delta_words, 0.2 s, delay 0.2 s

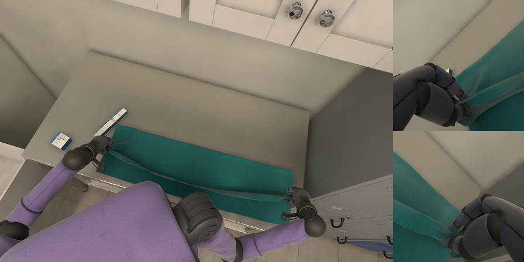R 444 948 149, 4 100 7, 25 -7 96, 1, tips 19 28 106, 26 45 107, 7 45 107. L -310 952 344, 1 100 8, -28 8 -96, 0, tips 16 -30 106, 26 -45 108, 7 -45 108. Camera 1034, 6 91 42, 100 -7 0

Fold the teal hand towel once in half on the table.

R right 17 up 66 away 60 tipaway 2 tipright 3 close 1t502532484i500480486m500488494 L right 17 up 60 away 52 tipaway 4 ccw 2 tipright 1 open 1t505465482i500523485m500514492
